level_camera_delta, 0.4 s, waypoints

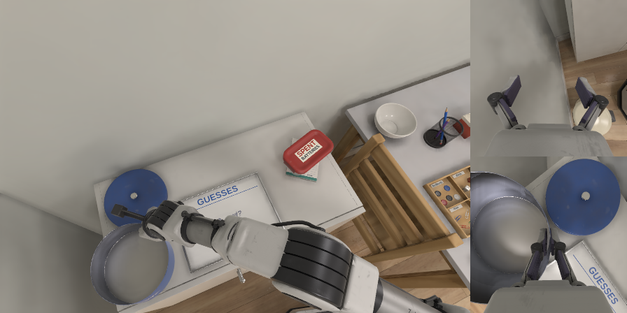R -244 768 156, -49 87 11, 21 -1 98, 5. L -275 761 -395, -42 67 61, 90 39 19, 96. Camera 865, 1 90 44, 100 -1 0

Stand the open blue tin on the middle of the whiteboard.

R627501580498487500496 L501499500500500500500
